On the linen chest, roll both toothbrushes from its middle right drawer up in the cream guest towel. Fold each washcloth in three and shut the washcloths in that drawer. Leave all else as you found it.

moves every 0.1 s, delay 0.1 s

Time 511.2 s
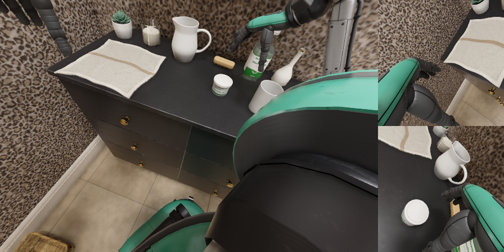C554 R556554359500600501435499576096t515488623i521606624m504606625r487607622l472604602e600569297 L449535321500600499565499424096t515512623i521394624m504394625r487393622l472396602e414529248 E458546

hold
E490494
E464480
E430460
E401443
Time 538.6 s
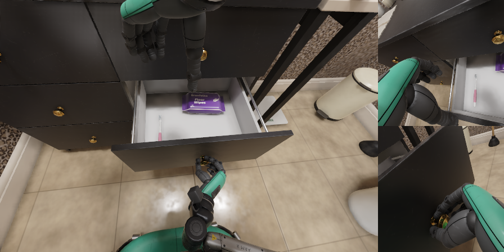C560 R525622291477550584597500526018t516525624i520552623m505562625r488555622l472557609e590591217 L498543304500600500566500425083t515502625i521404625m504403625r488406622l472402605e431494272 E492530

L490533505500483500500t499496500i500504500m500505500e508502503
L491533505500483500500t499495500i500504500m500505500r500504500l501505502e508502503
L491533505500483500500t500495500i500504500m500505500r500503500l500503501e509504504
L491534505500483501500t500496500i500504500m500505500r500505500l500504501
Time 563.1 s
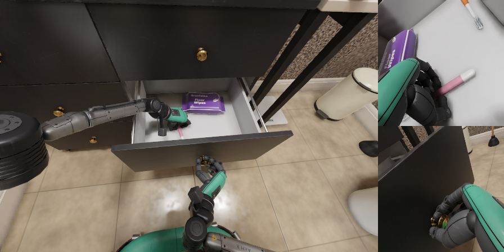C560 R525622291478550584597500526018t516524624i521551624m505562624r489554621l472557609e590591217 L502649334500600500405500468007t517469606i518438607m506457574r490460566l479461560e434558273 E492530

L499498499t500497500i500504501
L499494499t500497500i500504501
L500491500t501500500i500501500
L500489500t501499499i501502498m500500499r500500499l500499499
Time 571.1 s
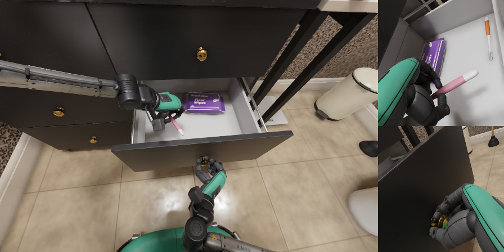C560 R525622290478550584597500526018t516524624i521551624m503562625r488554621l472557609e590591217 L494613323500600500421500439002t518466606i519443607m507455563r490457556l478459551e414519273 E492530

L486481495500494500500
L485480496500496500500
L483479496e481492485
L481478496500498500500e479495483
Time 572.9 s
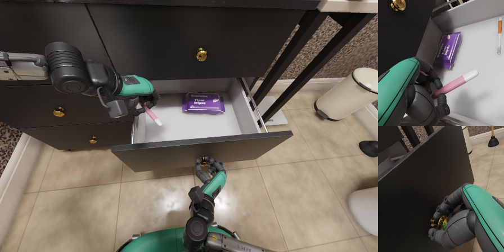C560 R526622291478550584597500526022t516520624i521551623m503563625r488554621l472557609e590591217 L476593318500600500429500430002t518466606i519443608m507455563r490457556l478459551e395511257 E492530

Rt499499500i500504501m500503500r500503500l500504500
Rt499496499i500517501m500508500r500512500l501509500
Rt498491499i500526501m501513500r500517501l500517500
R500499500t498489499i500527500m501513500r500521501l500516501
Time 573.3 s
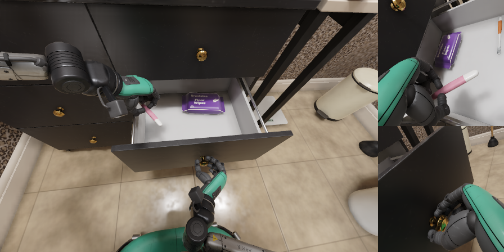C560 R526622290478550583597500525033t516517624i521561624m503570625r488563621l472565610e590590217 L476593318500600500429500430002t518466606i519443608m507455563r490457556l478459551e395511257 E492530

Rt499495500i500527499l500514500
Rt500501500i500522499r500508500l500508499
Rt500504501i501517500
hold
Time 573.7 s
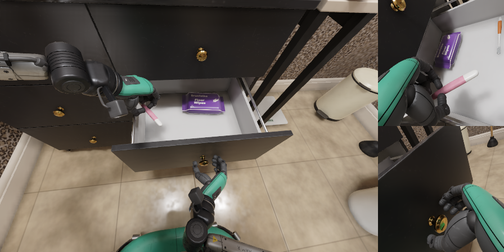C560 R526622290478551583597500525058t515511624i519587623m504580625r488580622l472582609e590590216 L476593319500600500429500430002t518466606i519443608m507455563r490457556l478459551e395511257 E492530

Ri502505501 Lt501496498
Ri502502501
Ri502499501
R500497502499499500500t500499500i502497501r500501500
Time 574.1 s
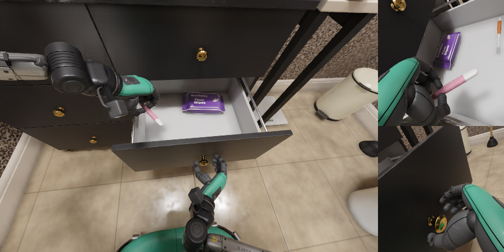C560 R526622290478551584597500525057t515513625i520590624m504580625r488581622l472583609e590591216 L476593319500600500429500430002t518466606i519443608m507455563r490457556l478459551e395511257 E492530

R500493500496498499500i502496501
R500486498493498498500t500498500m500502501r500502500l501502500e502498492
R500479496490497497500i502496501e499499485
R499471496490497497500r500502500l500502500e494501482
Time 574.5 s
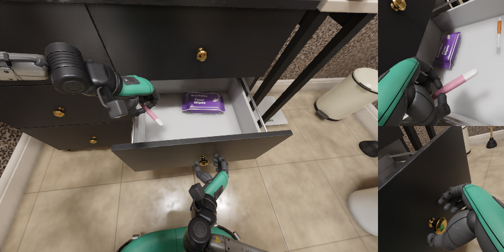C560 R526619289478557579596500527057t515512625i522586625m504581625r488582622l472584609e591590215 L476593319500600500429500430002t518466606i519443608m507455563r490457556l478459551e395511257 E492530

R498463498493498498500i499497500m500501500e490504489
R495454501e484507496
R490447502e475510500
R489448502e471511505
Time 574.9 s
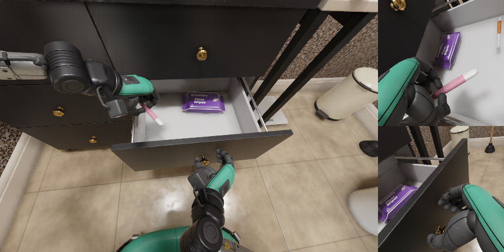C560 R525602288477565573596501529057t515511625i521583626m504583626r488583622l472585609e587591210 L476593318500600500429500430002t518466606i519443608m507455563r490457556l478459551e395511257 E492530

R490457502501500499500e472509509
R493470504499499496500t500498500i500502500m500502500r500502500l500502500e478507513
R497482507495496492500e482505511
R501489512493493488500t500496500i500503500m500503500r500503500l500503500e483505506
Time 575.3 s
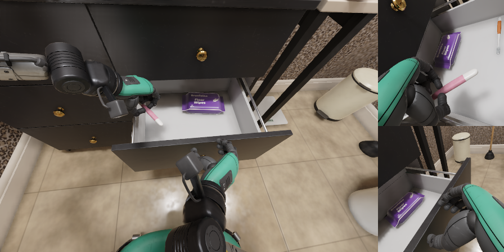C560 R522587289479567571595498530058t515511625i521584626m504584626r488584622l472587609e576596214 L476593319500600500429500430002t518466606i519443608m507455563r490457556l478459551e395511257 E492530

R503492516492492486500e481505502
R505493521491493486500t501496500i500503500m500503500r500503500l501500500e481504508
R507493524491493486500l501500500
R508494527491493486500t500497500i500503500m500504500r500503500l500503499
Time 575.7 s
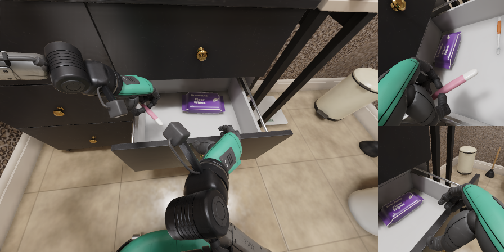C560 R524584296486579559590485541065t515507625i521587626m504587626r488587622l472588609e569597216 L476593318500600500429500430002t518466606i519443608m507455563r490457556l478459551e395511257 E492530

R509496529491493486500
R510496530491493486500t500497500i500503500m500503500r500503500l500504499
R511496529491492486500
R511496528491492486500t500496500i500504500m500503500r500504500l500503499e501496530
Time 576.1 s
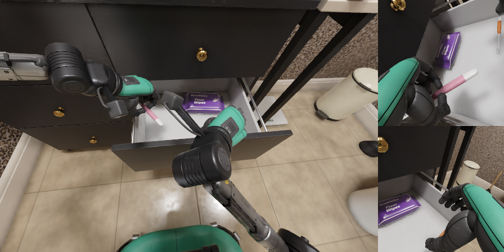C560 R528583307497589546581475554072t515504625i521590626m504590626r487591622l472593608e565598227 L476593318500600500429500430002t518466606i519443608m507455563r490457556l478459551e395511257 E492530

R510497527491493486500e502495530
R510497524491493486500t500496500i500503500m500504500r500503500l500502499
R509498521491493486500r500502500
R508498517492492487500t500497500i500503500m500503500r500503500l500503499
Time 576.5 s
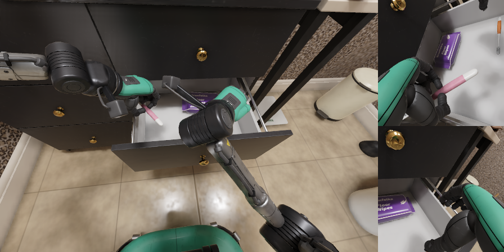C560 R533582317510594534568469566080t515499625i521594626m504594626r487594622l472594607e565596239 L476593318500600500429500430002t518466606i519443608m507455563r490457556l478459551e395511257 E492530

R507499512492490489500
R506500508493488493500t500498500i500503500m500503500r500503500l500504498
R506502506494485498500l500502499e507502492
R506503505495483501500t500498500i500502500m500503500r500503500l500502499e507504484
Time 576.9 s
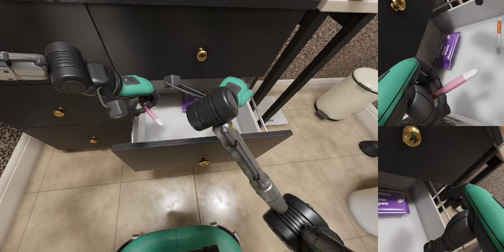C560 R536582322519595526552468579086t515497625i521597626m504597626r487598622l472598606e567593245 L476593318500600500429500430002t518466606i519443608m507455563r490457556l478459551e395511257 E492530

R507505504495482501500t500498500
R507506504496482501500t500497500i500502500m500502500r500503500l500502499
R507508503495483501500
R506509503495483502500t500498500i500503500m500503500r500502500l500502499
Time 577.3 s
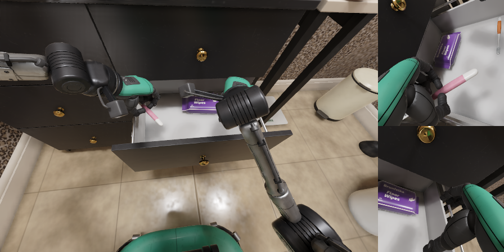C560 R538585324511597523530475592092t515493625i521600626m504600626r487601622l472600605e572594240 L476593319500600500429500430002t518466606i519443608m507455563r490457556l478459551e395511257 E492530

R505510503495483502500
R505511503496483502500t500498499i500502499m500503499r500503500l500502499
R505512503495483501500r500502500
R505513502495482501500t500497499i500502499m500502500r500503500l500502499
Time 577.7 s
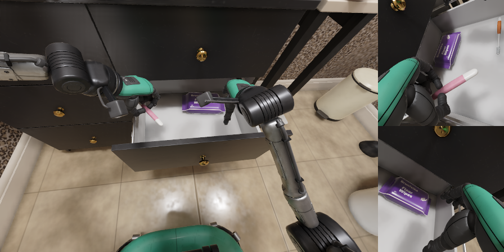C560 R540589325504598518507482598095t515492624i521601626m504603625r487603622l472602604e579593236 L476593319500600500429500430002t518466606i519443608m507455563r490457556l478459551e395511257 E492530

R505514502495482502500
R505514501495484502500t500497499i500506498m500502500r500502500l500502499
R504513501496486501500
R503511501497488501500m500502500r500501500
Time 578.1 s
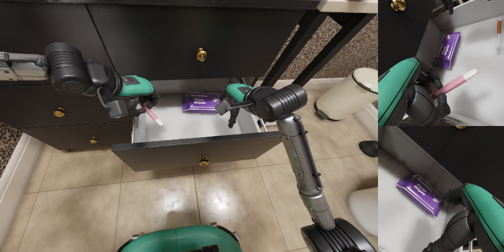C560 R542595326499599511482489598096t515489623i521601626m504605625r487606622l472604603e586592234 L476593319500600500429500430002t518466606i519443608m507455563r490457556l478459551e395511257 E492530

R502508501498491501500
R501505500499495501500
hold
hold
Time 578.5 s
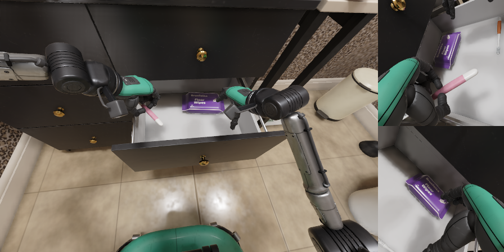C560 R542598326497600508471491595096t515488623i521603625m504607625r487607622l472604602e589590233 L476593319500600500429500430002t518466606i519443608m507455563r490457556l478459551e395511257 E492530

Ri500503499
hold
Rm500499500
Ri498502499m500485500r500493501l500499501 Lt501497499i501507496
Ri496501499m501453485r500461496l501480507
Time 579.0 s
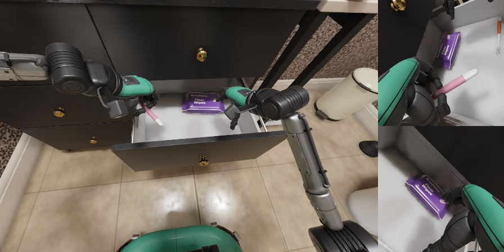C560 R542598326497600508471491595096t515488623i521605625m504606625r487607622l472604602e589590233 L476593319500600500429500430002t518466606i519443608m507455563r490457556l478459551e395511257 E492530

Ri495501499m502445465r502437470l505448498
Rm502458453r503447449l507438472
Rm502483465r502475454l505460454
Rm501495483r501495476l502486462
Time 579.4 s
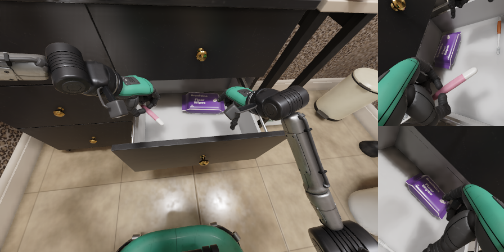C560 R542598326497600508471491595072t515488623i516602625m505548592r489544593l477552600e589590233 L476593319500600500429500430002t519466606i519443607m507455563r490457556l478459551e395511257 E492530

Rr500499494l500500484
Rr500500498l501500497
Rm500500499r500500498l501500498
hold
Rr500500498
Rl500500499
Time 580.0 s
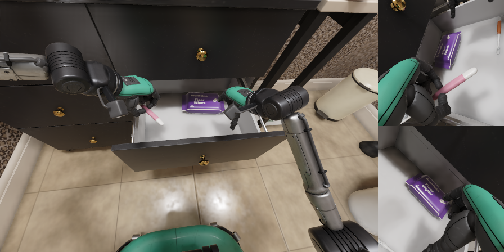C560 R542598326497600508471491595070t515488623i516602625m506544574r490539568l479538561e589590233 L476593319500600500429500430002t519466606i519443607m507455563r490457556l478459551e395511257 E492530

Lt499496499
Rr500501499l500501499
hold
hold
hold
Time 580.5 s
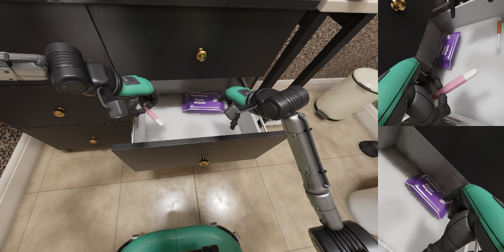C560 R542598326497600508471491595070t515488623i516603625m506544574r490540567l479539560e589590233 L476593319500600500429500430002t518467607i519443607m507455563r490457556l478459551e395511257 E492530

hold
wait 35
Lt500495497i501506497
hold
hold
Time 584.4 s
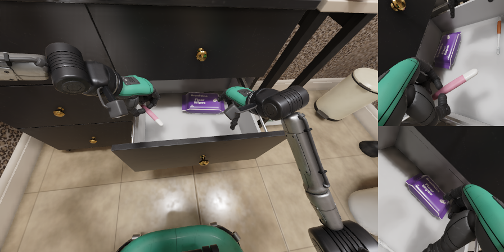C560 R542598326497600508471491595071t515488623i516604624m506544574r490540566l479539560e589590233 L476593319500600500429500430002t518466607i519443608m507455563r490457556l478459551e395511257 E492530

hold
hold
hold
hold
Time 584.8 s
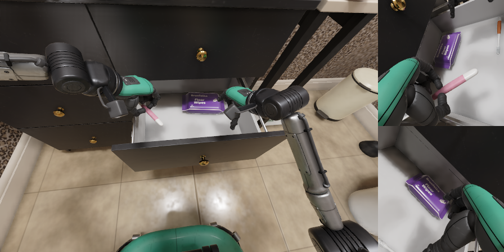C560 R542598326497600508471491595071t515488623i516604624m506544574r490540566l479539560e589590233 L476593319500600500429500430002t518466606i519443608m507455563r490457556l478459551e395511257 E492530

hold
hold
Lt499496499
hold
hold
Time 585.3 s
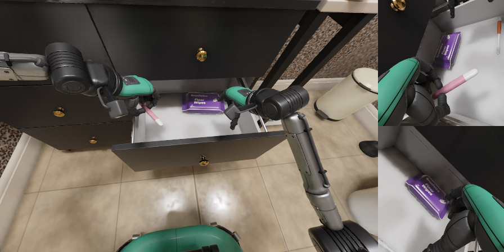C560 R542598326497600508471491595071t515488623i516604624m506544574r490540566l479539560e589590233 L476593319500600500429500430002t518466606i519443608m507455563r490457556l478459551e395511257 E492530

hold
hold
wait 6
R501500500499497500500
R501501500499494499500t500501501i499500500
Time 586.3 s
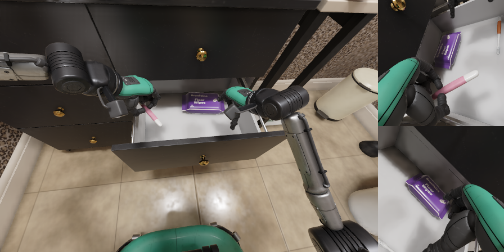C560 R542598326497600508471491595071t515488623i516604624m506544574r490540566l479539560e589590233 L476593319500600500429500430002t518466606i519443608m507455563r490457556l478459551e395511257 E492530

R502501500499490499500i500501500
R503502500500487499500i499500500
R504502500499484499500t500501501
R504503499499482499500t501502501i500499500
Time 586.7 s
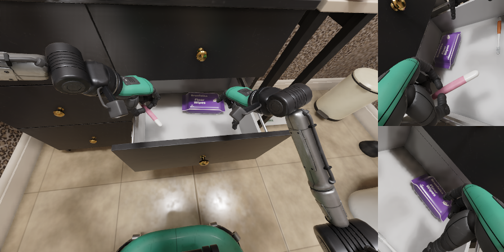C560 R543599326498600507459493591070t515489623i515604624m506544574r490540566l479539560e592589234 L476593319500600500429500430002t518466606i519443608m507455563r490457556l478459551e395511257 E492530

R504503500499481499500
R504503500499481499500t500503501i500499501
R504503500499481499500t500501500
R504503500499481499500t500501500
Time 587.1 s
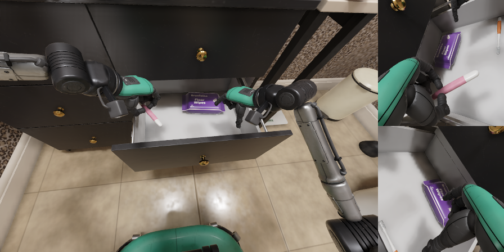C560 R544601326498600505436495576067t515491624i515603625m506544574r490540566l479539560e597585237 L476593319500600500429500430002t518466606i519443608m507455563r490457556l478459551e395511257 E492530

R504503499499481499500i500499500 Lt501496499i501507496
R504502500499481499500t500501500i500499500
R505503500498481498500t499506502i500498501m500500499r500500499l500500499
R504503500498481498500t500502500i500502499m499500500
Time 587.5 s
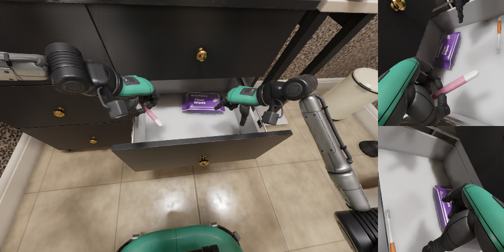C560 R545602326499600504417497556064t515492624i515598626m506544574r490540566l479539560e600582241 L476593319500600500429500430002t518466607i519443608m507455563r490457556l478459551e395511257 E492530

R504503499499481499500t500504501i500501500m500500499
R504503499499481499500t500499499i500502499m500500501
R504503499499481499500t500501500i500498500
R504502500499481499500t500506501i500493501m500500499r500500499l500500499
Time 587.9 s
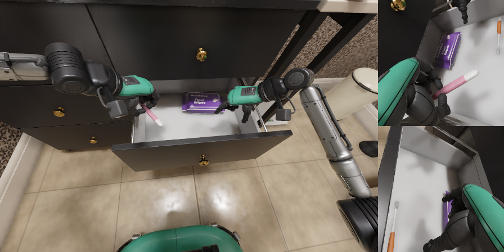C560 R547603325501600502405500530060t515496625i515598626m506544574r490540566l479539559e601579246 L476593319500600500429500430002t518466607i519444608m507455563r490457556l478459551e395511257 E492530

R504503499498481498500t500501500i500499500m500500499r500500501l500500501
R503503499498481498500t500505501i500496501r500500499l501500500
R503503500499481499500t500498499i500502499m500500501r500500501l501500501
R503502500499481499500t500501500i500499500
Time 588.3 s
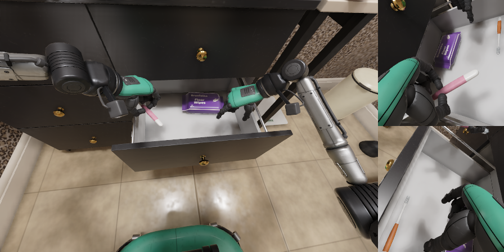C560 R548605325503600501400503503055t515499625i515595626m506544573r490540566l479539559e600576253 L476593319500600500429500430002t518466607i519444608m507455563r490457556l478459551e395511257 E492530

R504502499499481498500t500497499i500503499
R503502499499481498500t500502500i500498500
R503502499499481499500t500507501i500493501m500500497r500500497l500500498
R504502499500481499500t499500500i500501500m500499500r500501500l500499500e498492512
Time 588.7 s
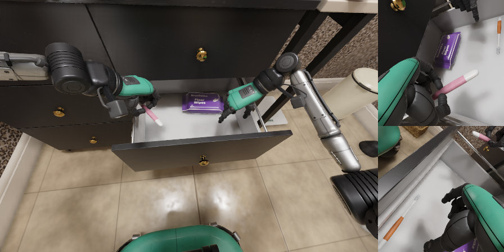C560 R550606325505600501403505475056t515498625i515595626m506544574r490540566l479539560e598574258 L476593319500600500429500430002t518466607i519444608m507455563r490457556l478459551e395511257 E492530

R505502498500481499500t500503500i500497500m500500499r500500499l500500499e504486512
R505502498500481499500t500497499i500503499m500500502r500500501l500500501e505485512
R504501498499481500500t500501500i500499500m500500501e504484513
R504501498499481500500t500497499i500503499m500500501r500500501e504483513
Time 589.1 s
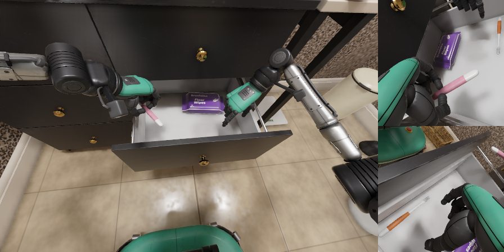C560 R551607325506600503414507449050t515502625i515591626m506543573r490540565l479539559e599569263 L476593319500600500429500430002t518466607i519444608m507455563r490457556l478459551e395511257 E492530

R505501499500481499500e504482513
R505501499500481499500e501485511
R504502498500481499500t499500500i500499500e499486511
R503502498500482499500t500501500i500499500e500485511
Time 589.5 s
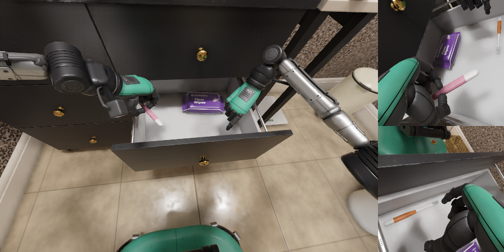C560 R553608324506600504432507427054t515499624i515594625m506543574r490540566l479539559e600562269 L476593318500600500429500430002t518466607i519444608m507455563r490457556l478459551e395511257 E492530

R504502498500481499500e500484511
R504502499499481500500t500501500e498487510
R504502499499481500500e497488510
R503503499500481499500t500501500i500499500e497488509
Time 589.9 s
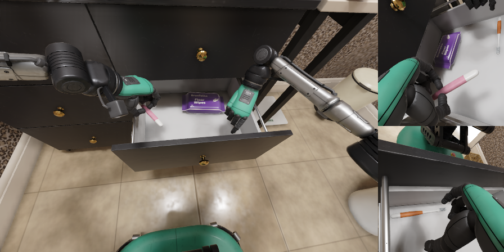C560 R554609323506600506455508411053t515500624i515593625m506543574r490540566l479539559e600556273 L476593318500600500429500430002t518466607i519444608m507455563r490457556l478459551e395511257 E492530

R503503499500481499500e497488509
R502504499500481499500t500501500e496489508
R502505499500481499500e495491508
R502507500500482498500e495491508
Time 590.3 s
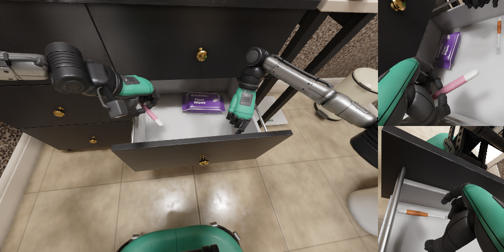C560 R555610323505600507481508402052t515501624i515592625m506543574r490540566l479539559e598551276 L476593318500600500429500430002t518466607i519444608m507455563r490457556l478459551e395511257 E492530

R502517500499485495500e489497509
R501529501499489492500
R500538501499492491500
R500541501500493492500
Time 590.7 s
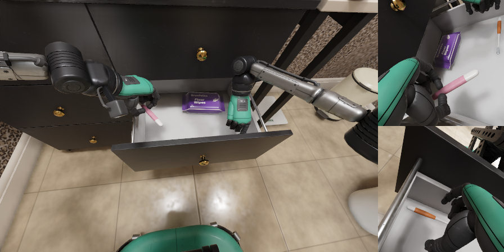C560 R556618323510599508503508400051t515501624i515592625m506543574r490540566l479539559e594550280 L476593318500600500429500430002t518466607i519444608m507455563r490457556l478459551e395511257 E492530

R500534501500495494500
R500524501501497496500
R500512500501498498500
hold
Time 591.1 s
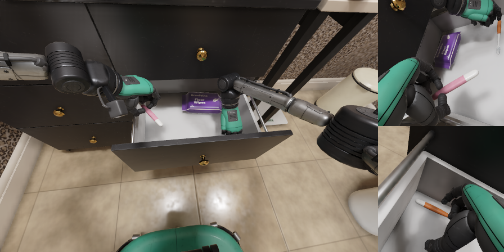C560 R556632324519598508511506401051t515501624i515592625m506543574r490540566l479539559e586556282 L476593318500600500429500430002t518466607i519444608m507455563r490457556l478459551e395511257 E492530

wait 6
R500499500
hold
hold
R498500498
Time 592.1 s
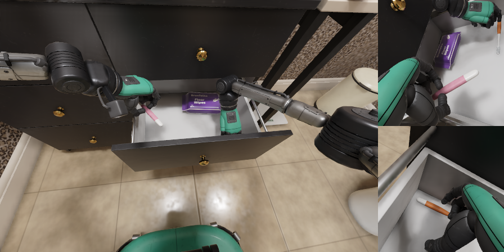C560 R556633324519598509512507401051t515501624i515592625m506543574r490540566l479539559e585556282 L476593318500600500429500430002t518466607i519444608m507455563r490457556l478459551e395511257 E492530

R497502495
R495505493
R494507492
R494508492
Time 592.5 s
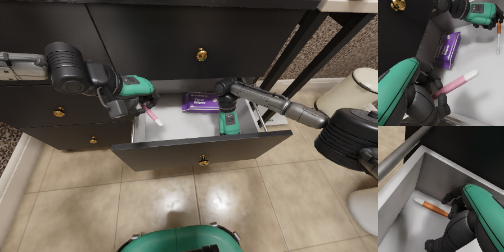C560 R554635322519598509512507401051t515501624i515592625m506543574r490540566l479539559e585557281 L476593318500600500429500430002t518466607i519444608m507455563r490457556l478459551e395511257 E492530

R496508494
R498509497
R500510499
R500511499
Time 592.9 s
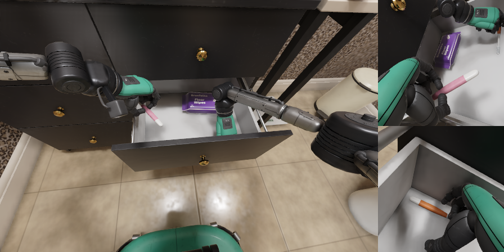C560 R553638320519598509512507401051t515501624i515592625m506543574r490540566l479539559e585559281 L476593318500600500429500430002t518466607i519444608m507455563r490457556l478459551e395511257 E492530

R500511499
R500509500
R500507500
hold
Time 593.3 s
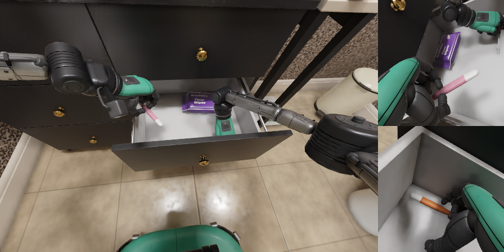C560 R553643320519598509512506401051t515501624i515592625m506543574r490540566l479539559e582561280 L476593318500600500429500430002t518466607i519444608m507455563r490457556l478459551e395511257 E492530

hold
hold
R500500499
R500499500t500502500i500498500
R500499501
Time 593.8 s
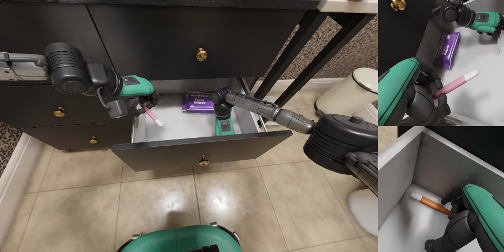C560 R553643320519598508512506401051t515501624i515591625m506543574r490540566l479539559e582561281 L476593319500600500429500430002t518466607i519444608m507455563r490457556l478459551e395511257 E492530

R500499502i500496497
R500499503t500504498i500498499
R499499504t500507500i500495500m500500499r500500499l500500499
R499499504t501514500i501488501m500500497r500500497l500500498
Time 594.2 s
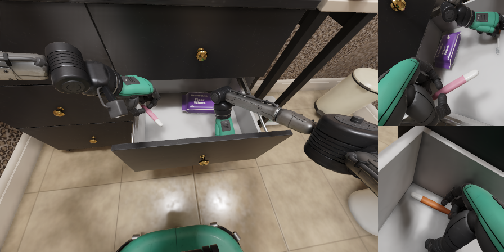C560 R553643321519598509512506401046t515504624i515588623m506543574r490540566l479539559e582561281 L476593318500600500429500430002t518466607i519444608m507455563r490457556l478459551e395511257 E492530

R500499503t500500497i500497492m500500501r500500501l501500500
R500499503t500499493m500500501r500500501l500500501
R500500503t499496492i499504492
R499500503t499501491i499500495
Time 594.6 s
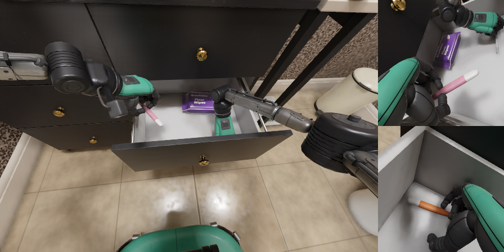C560 R553642322519598509512507401037t516510621i516582618m506543574r490540566l479539559e580561281 L476593318500600500429500430002t518466607i519444608m507455563r490457556l478459551e395511257 E492530

R499500503t500503499i500496499
R499499503t500501497i500498497
R500499503t500504497i500498500
Rt501509495i501494499m500500498r500500498l501500498
